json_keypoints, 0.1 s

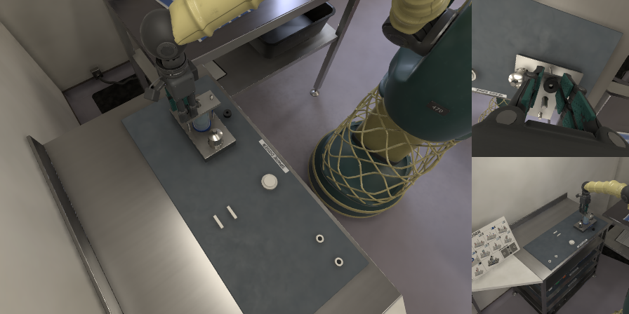R 754 -534 157, 0 0 -100, -26 -97 0, 34. Camera 995 -165 755, -34 -26 -90, -64 76 2
{"arm": {"points": [753.7, -534.2, 277.4, 761.2, -508.5, 157.4, 747.1, -560.2, 157.4]}}

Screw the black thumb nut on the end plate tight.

{"arm": {"points": [752.9, -533.7, 279.5, 760.5, -505.5, 159.5, 745.7, -561.7, 159.4]}}
